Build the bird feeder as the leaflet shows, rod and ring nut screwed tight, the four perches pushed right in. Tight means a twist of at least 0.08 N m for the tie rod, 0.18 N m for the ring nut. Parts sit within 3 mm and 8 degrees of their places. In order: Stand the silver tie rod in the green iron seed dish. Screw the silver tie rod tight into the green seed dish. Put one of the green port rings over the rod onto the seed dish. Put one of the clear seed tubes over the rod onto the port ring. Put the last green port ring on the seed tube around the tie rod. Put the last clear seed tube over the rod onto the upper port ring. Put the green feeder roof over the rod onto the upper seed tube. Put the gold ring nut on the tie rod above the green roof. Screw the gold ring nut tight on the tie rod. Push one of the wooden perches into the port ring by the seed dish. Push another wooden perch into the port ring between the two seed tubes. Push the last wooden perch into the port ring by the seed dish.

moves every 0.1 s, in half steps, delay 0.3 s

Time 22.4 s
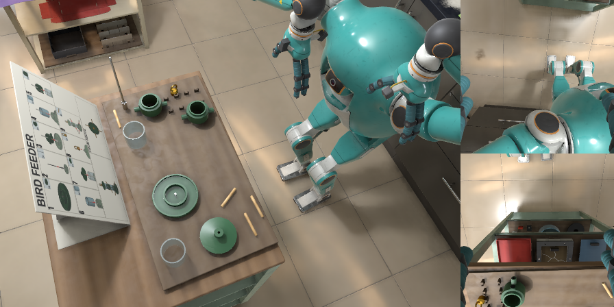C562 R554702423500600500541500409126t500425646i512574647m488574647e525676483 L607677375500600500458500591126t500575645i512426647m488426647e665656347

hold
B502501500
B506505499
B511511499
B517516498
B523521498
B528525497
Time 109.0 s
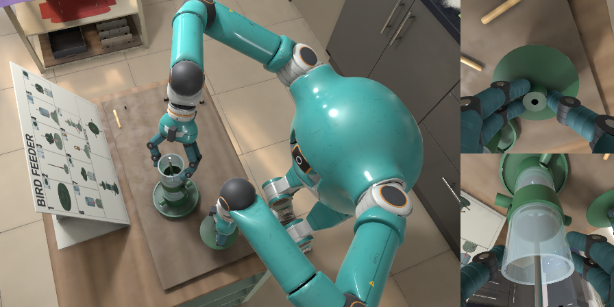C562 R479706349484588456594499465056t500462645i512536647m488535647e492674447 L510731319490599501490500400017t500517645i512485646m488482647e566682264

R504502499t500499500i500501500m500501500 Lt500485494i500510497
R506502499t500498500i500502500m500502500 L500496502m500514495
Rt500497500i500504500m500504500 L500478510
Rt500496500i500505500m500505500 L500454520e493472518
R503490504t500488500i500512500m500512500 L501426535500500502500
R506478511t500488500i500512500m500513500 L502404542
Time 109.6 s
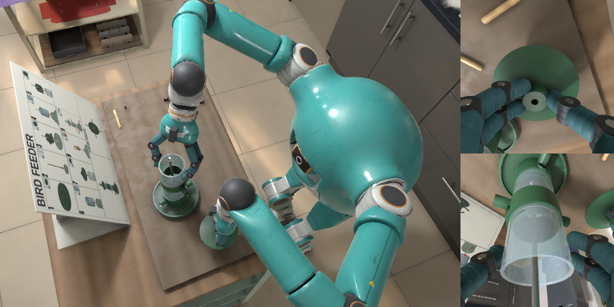C562 R480707349484588456594499465061t500459645i512538647m488537647e492674447 L510730320490599501490500400016t500517645i512486646m488482647e565681264

R509460523500498500500t500492500 L502390549
R509450535502496500500 L501386553
R507450556507490503500e517482533 L497386556
R503462577511482506500t500508500i500496500m500496500e519486545 L493388555500500502500
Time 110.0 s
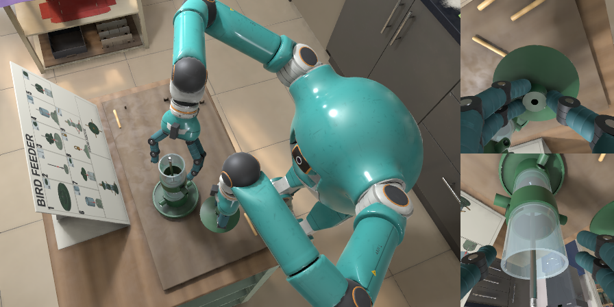C562 R481704351484588456594499465083t500448646i512549647m488549647e492673448 L510714327489599501490500400016t500517645i512486646m488482647e563674269

R497490595520472506500t500515500i500488500m500488500e515502556 L484400552
R491518606524464507500t500513500e512516561 L475418548
R486538611526460507500t500507500i500488500m500488500e514524567 L471446539
R484550613526460505500i500488500m500488500e516530568 L473472526
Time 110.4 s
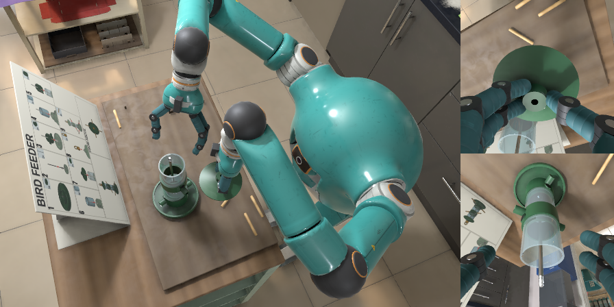C562 R482695367486591462597505478075t500454646i512547647m488547647e496671458 L508687340489599502490501400016t500516645i512486646m488482647e557660286

R484554611525460503500t500506500i500488500m500488500e519530565 L484488511
R483558609525462501500t500501500i500499500m500499500e526530566
R483558609522462500500t500507499i500497499m500497499e529528561
R483558608522462500500t500504500i500496500m500496500e532526559 L500500500
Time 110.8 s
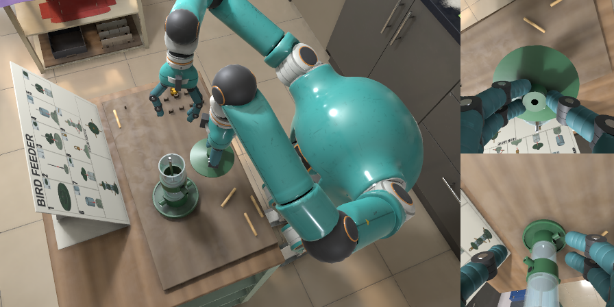C562 R479705392492597476599511509053t500462646i512532647m488532647e500677473 L503679346489599502490501401016t500516645i512486646m488482647e554656296

R483560608520462500500t500505500
R483562609520462498500t500505500i500497500 Lm500515494
R485556605518468496500t500505499i500497499m500497499
R485554597514474497500t500511497i500492498m500492498
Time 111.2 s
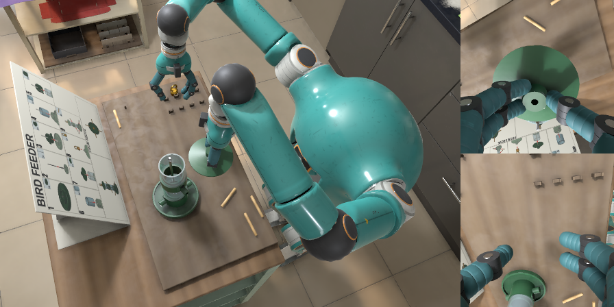C562 R475718416497599490593507537043t500468646i512528647m488528647e507683486 L503679346489599502490501401016t500516645i512486646m488482647e554657296

R487544576508484498500t500501500i500501500m500500499
R491530555504492499500i500502501m500502501
R496516529i500504501
hold
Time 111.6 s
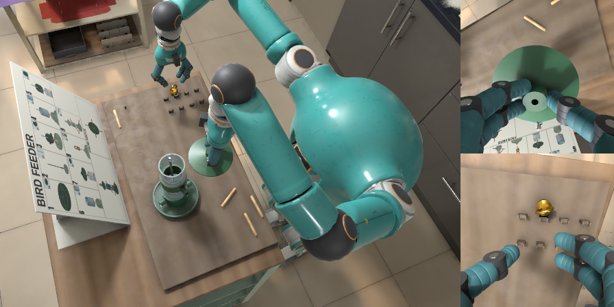C562 R472729436500600499584501555030t500476644i512523646m488523645e515687496 L503679346489599502490501400015t500517645i512486646m488482646e554657296

R500500500
hold
R500502500 L496500501t500487495i500508497m500514495
R498516498 L480500500t500488496i500507497m500513495
R498532498 L460500502t500489496
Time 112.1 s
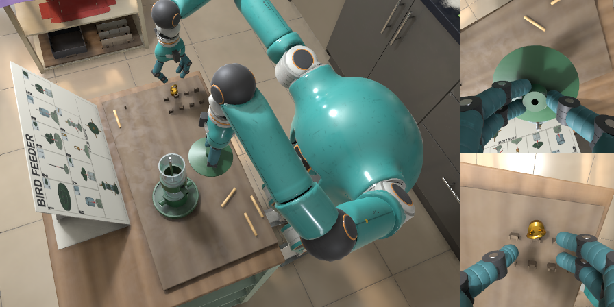C562 R471731440500600500583500556037t500472645i512527647m488527647e517687498 L503679346489599502490501400015t500517645i512486646m488482646e554657296

R496550499502500500500 L438500504500500498500i500506498m500512496
R496562499 L422498506500500498500t500490496i500505498
R498560498 L419500504500500498500m500511496
R500550498 L427502503500500498500
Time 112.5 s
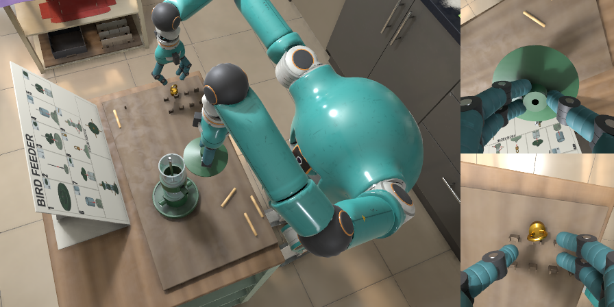C562 R471735440500600500583500556037t500472645i512527647m488527647e517688498 L497679346489599502490501400016t500517646i512486646m488482646e550657302

R500536500 L451508502i500504498
R500524500t500504500i500496500m500495500 L474512501t500490497
Ri500495500 L490516500
Rt500504500i500495500m500495500 L498518500
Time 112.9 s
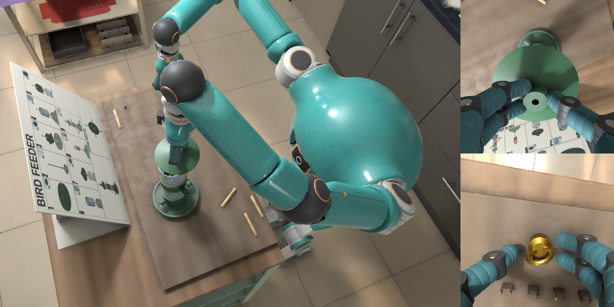C562 R471748440500600501583499556037t500472645i512527647m488527647e517689498 L482680347492600502490502400016t500517646i512486646m488482646e544660318

Rt500504500i500495500m500495500 L500520500
Rt500504500i500495500m500495500 L498524500
Rt500504500i500495500m500495500 L500528500
Rt500504500i500495500m500495500 L500532500
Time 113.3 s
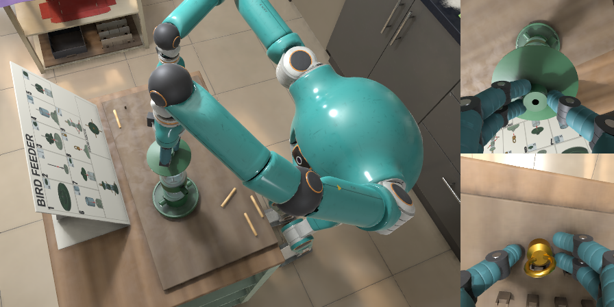C562 R471749440500600500583499556029t500476645i512522646m488523647e517689498 L480683347491600502490501400016t500517646i512486646m488482646e543661316

Rt500504500i500495500m500495500 L500532500
Rt500504500i500495500m500495500 L500530500
Rt500499500i500495500m500498500 L500524500
Rt500502499i500498499m500498499 L498518500
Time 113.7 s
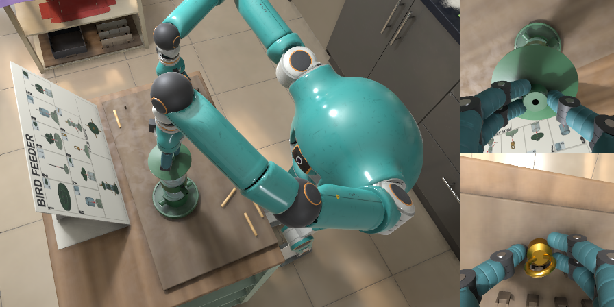C562 R471749440500600500583499556020t500481645i512517647m488519647e517689498 L480690347491600502490501400016t500517646i512486646m488482646e542664310

Rt500506498i500496498m500495498 L498508500
Rt500510496i500495497m500493497
Rt500509497i500494498m500493498 Lt500491496i500506498m500507498
hold
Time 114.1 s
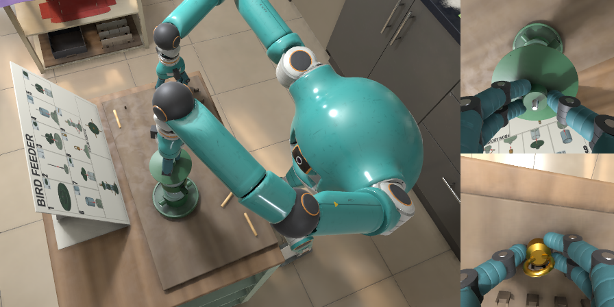C562 R471749440500600500583499556018t500481645i512514647m488518647e517689498 L480694347491600502490501400016t500517646i512486646m488482646e542666308

hold
Rm500493498
Ri500495498m500493498 Li500505499
R500500500
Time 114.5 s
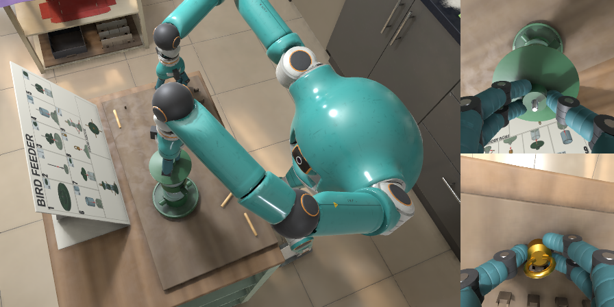C562 R471749440500600500583500556012t500485644i512512646m488516646e517689498 L480694347491600502490501400013t500515645i512487645m488484646e542666308

R500488500
R500474500
R498452500t500507498i500496499m500493498
R498440500t500504499i500499500
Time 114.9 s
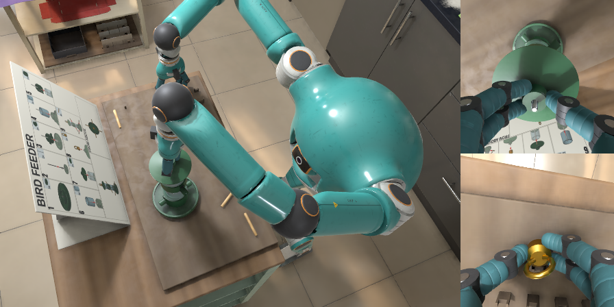C562 R471749440500600500583499556014t500484645i512513646m488517646e517689498 L480694347491600502490501400014t500516645i512486646m488483646e542666308

R500456500t500506498i500498500m500493498
Rt500508497i500497499m500492497
Ri500496499m500491497 Lm500509497
Ri500495498
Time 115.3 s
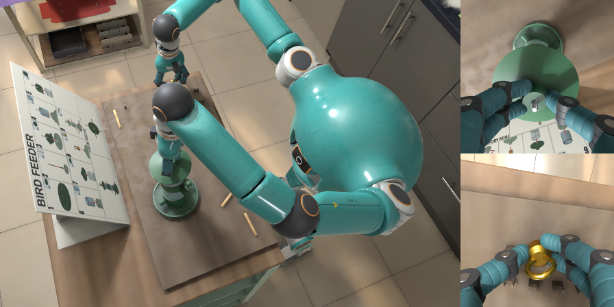C562 R471739440500600500583500556013t500484645i512511646m488517647e517688498 L480694347491600502490501400014t500516645i512486646m488483646e542666308

hold
hold
Lt500493499i500502500m500506499
Lt500506503i500487505m500491504
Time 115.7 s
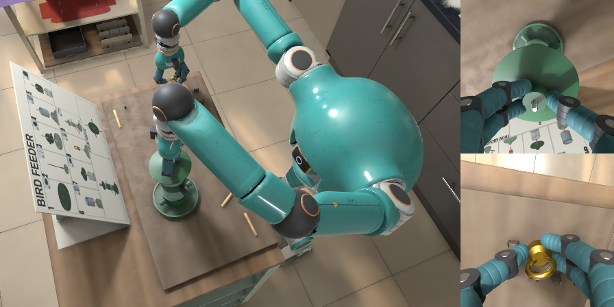C562 R471738440500600500583500556013t500484645i512511646m488518647e517688498 L480694347491600502490501400015t500517645i512486646m488482646e542666308

Lt500531506i500472506m500476505
Lt500552501i500455504m500458503
Li500459499m500461498
Lt500530494m500473496
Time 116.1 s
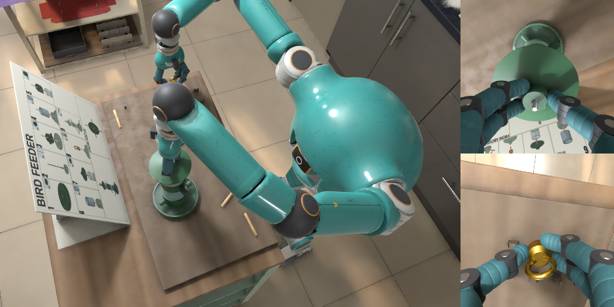C562 R471738440500600500583500556013t500484645i512511646m488518647e517688498 L480694347491600502490501400034t500526649i512476650m488473650e542666308

Li500480495m500481495
Lt500506498i500487496m500488497
Lt500503499
R500492490t500513495i500493497m500487495 L502492500500502500500t500493499i500506498m500508499
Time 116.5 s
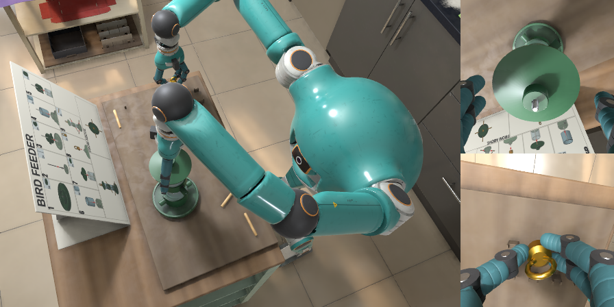C562 R471738440500600500583500556013t500484645i512511646m488518647e517688498 L479694347491600502490501400122t500573647i512434649m488433649e542666308

R502478469500504500500t500514494i500492497m500486495 L507478496500504500500t500489500i500511500m500511500
R505460442500510500500e465488466 L521472492500514498500t500489499i500511499m500510499
R508442419500514498500i500492497m500485495e451480449 L538478484498530498500t500490499i500511499m500510499
R509430402500518498500 L556500476495548497500i500511500m500511500e525494442
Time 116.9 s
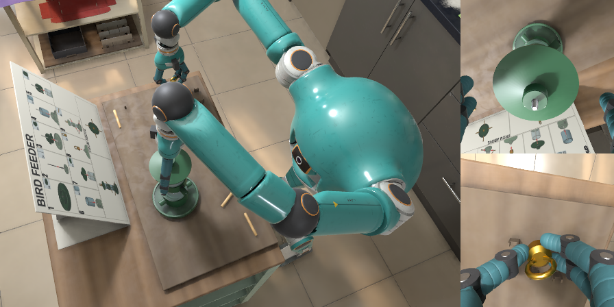C562 R471737438500600500583500555013t500484645i512511645m488518647e516688497 L480693347491600502489501401121t500570646i512432647m488433647e542666308

R509428394500522498500 L573530469493562497500t500494500i500512500m500512500e536498417
R511426392499524496500 L583556467495570495500t500494500i500513498m500512499e540512406
R511426392499524496500 L587572464495570495500t500493500i500512495m500512495
R508424390500524498500 L585580464497568495500t500492500i500513488m500512489
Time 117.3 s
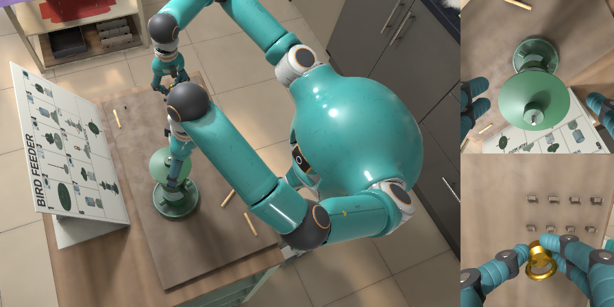C562 R472723417501600500590499543012t500485645i512510645m488518647e504683482 L491692342493600501457498410092t500557645i512448647m488448647e548663297

R510426390500526498500e477448395 L583584467497566495500t500491500i500513487m500513486
R511426392499526496500e493438395 L581586467497564495500t500491496i500511490m500511489
R511426392497526496500e507434394 L583586467499564494500t500491492i500510495m500511494
R510428390498526498500e514442389 L579584468499558494500t500491489i500509498m500510498
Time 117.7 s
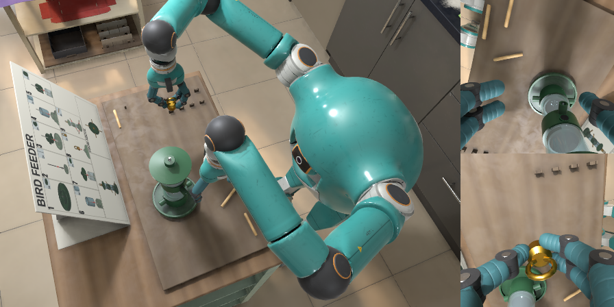C562 R475707394504600499597497526012t500485645i512510645m488518647e495675460 L509709335496600500418497442066t500548645i512466636m488465636e556671278

R510430388498528498500e519454382 L574580471499548496500t500488488m500506500
R508438390498528498500e525464381 L564568475499534496500t500490492i500505500m500505500
R507450394498526498500 L549552480499520496500t500492495
R507466413498520498500 L530530488500510498500t500494499
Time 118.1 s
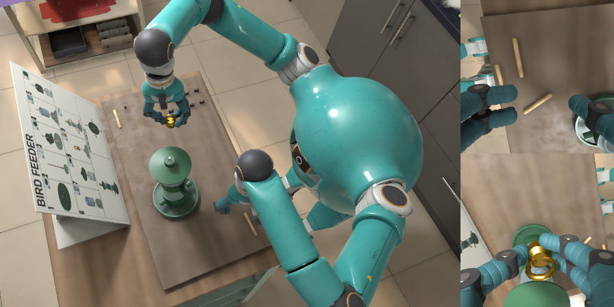C562 R477691370506600497600495506012t500485645i512510645m488518647e498662436 L526727329499600500402499481041t500535634i512477631m488477631e564681265

R505484436498512500500 L513514495t500495500
R503494463498506500500 Lt500496500
R501500484 Lt500495499i500502499m500502499
Lt500499499i500501499m500501499
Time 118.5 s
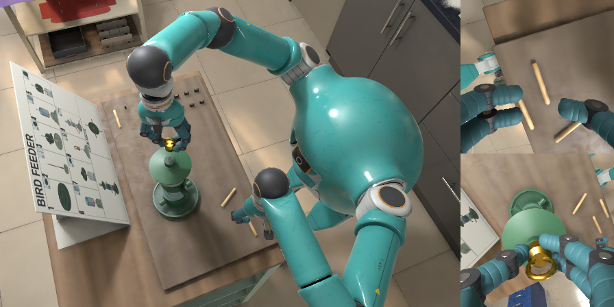C562 R479683351506600496599493491012t500485645i512510645m488518647e504659414 L534734326500600499400500491029t500526630i512479631m488479631e569685261

Lt500497499i500502499m500503499
Lt500499500i500499500m500499500
R498502502 Lt500499501m500499501
R497506507498502500500
R496512509494502499500
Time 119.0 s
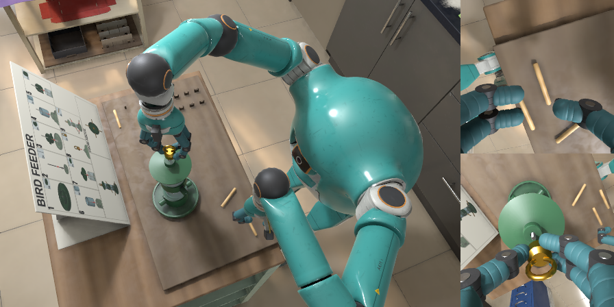C562 R479683349506600495599493490012t500485645i512510645m488518647e504659411 L534734326500600499400500491024t500522629i512481630m488481630e569685261

R494514511494500499500i500494498m500484494
R496514509494500499500
R499510504
R498510502
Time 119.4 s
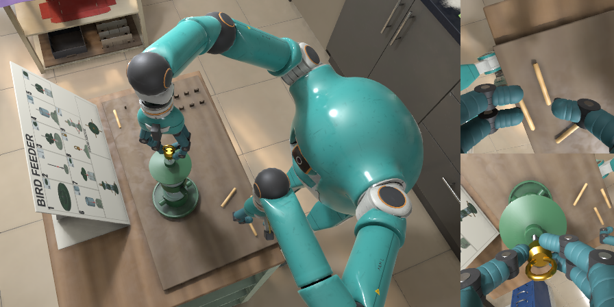C562 R478685350506599492599493490012t500485645i512510645m488518647e502660416 L534734326500600499400500491024t500521630i512480630m488480631e569685261

R500512500
R500514500
R500512500t500509497i500497499m500488495
hold
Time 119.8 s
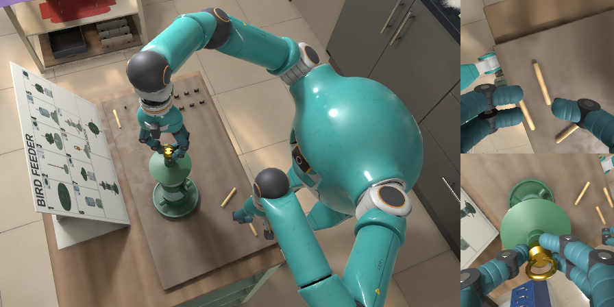C562 R478688351506599490599493490012t500485645i512510645m488518647e500662419 L534734326500600499400500491024t500521630i512480630m488480631e569685261

R500506500t500510496i500496499m500487495
Rt500512495i500495498m500486495
Rt500514494i500494497m500485494
hold
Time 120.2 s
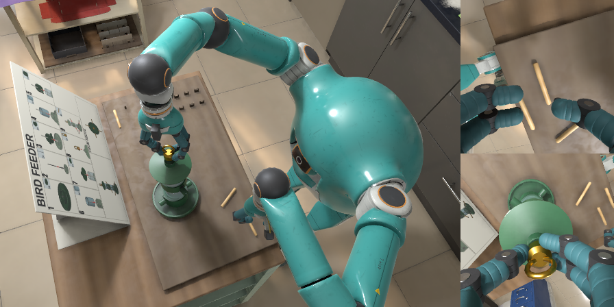C562 R478689351506599490599493490012t500484645i512510646m488517646e500662420 L534734326500600499400500491024t500521630i512480630m488480631e569685261

Rt500507498i500497499m500492498
Rt500499500i500500501m500500501
R498502500t500498500i500502500m500501500
Rt500497500i500503500m500502500
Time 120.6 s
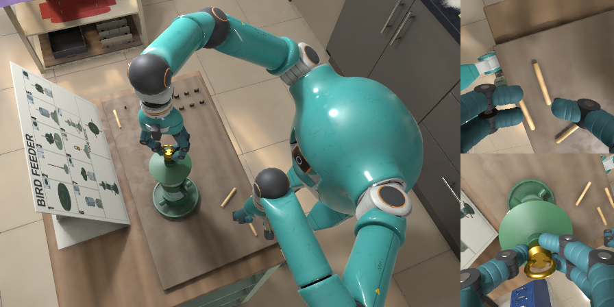C562 R478689351506599490599493490012t500485645i512510645m488517646e500662420 L534734326500600499400500491024t500521630i512480630m488480631e569685261

R499500496502478502500t500497500i500504500m500503500e505496487
R498502492505442505500t500493500i500512501m500508500
R498502488506416507500i500513501m500507500
R500504490506406509500i500509501m500503500e507504466
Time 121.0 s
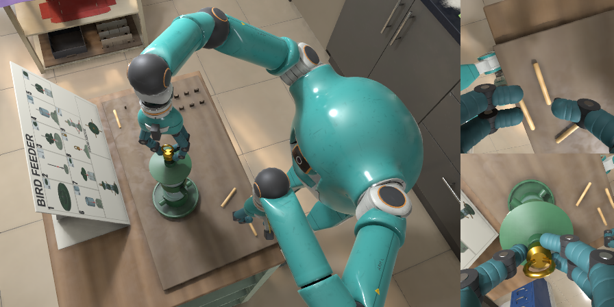C562 R478689351507599490599493491017t500481645i512512645m488520647e500662419 L534734326500600499400500491024t500521630i512480630m488480631e569685261

R502504491504406511500t500498500i500504500m500499500e506500480
R505502495502406512500e502500491
R505502495502428508500m500499500
R502502498501464504500
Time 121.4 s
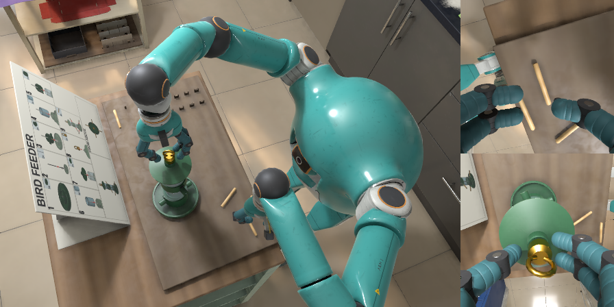C562 R478690349505600498587497550032t500475645i512524647m488526647e501663412 L534734326500600499400500491024t500521630i512480630m488480631e569685261

hold
hold
Rt500504500i500496500m500495500
Rt500505500
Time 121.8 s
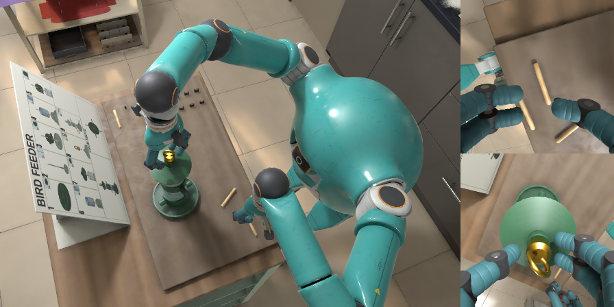C562 R478690348500600500559500581033t500475645i512524646m488524647e501663412 L534734326500600499400500491024t500521630i512480630m488480631e569685261

R502500500t500505500i500495500m500495500
Rt500505500i500495500m500495500
Rt500505500i500496500m500495500
Rt500505500i500495500m500495500
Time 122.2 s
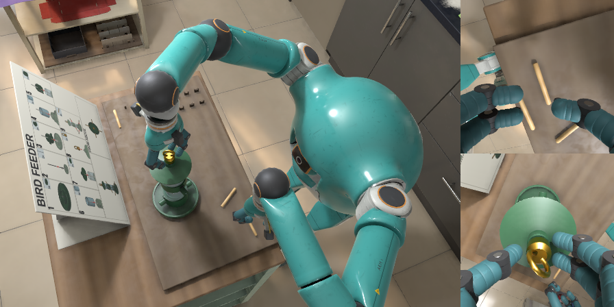C562 R478690348500600500559500581025t500478645i512521646m488521647e501663412 L534734326500600499400500491024t500521630i512480630m488480631e569685261

Rt500499500i500495500m500494500
R500500500t500502499i500499500m500498499
Rt500508497i500497498m500495498
Rt500515494i500493497m500492496
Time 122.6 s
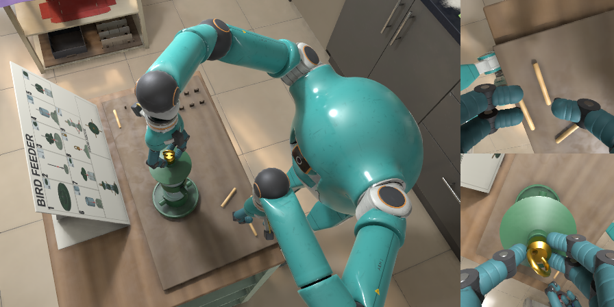C562 R479690348500600500559500581018t500481646i512516647m488516647e501663412 L534734326500600499400500491024t500521630i512480630m488480631e569685261

Rt500517493i500490496m500489495
Rm500488495
R500500500500508500500t500515494i500489496
R500500500500548500500
R500502502500590500500e503490504
R500502502500612500500
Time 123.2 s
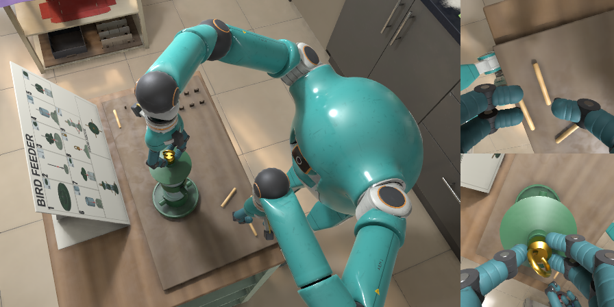C562 R478690348500600500559500581015t500483645i512516646m488515646e501663412 L534734326500600499400500491024t500521630i512480630m488480631e569685261

R500502502500616500500e505488505
R500502500500616498500
R500502500500616498500e509486502
R500502500502616500500
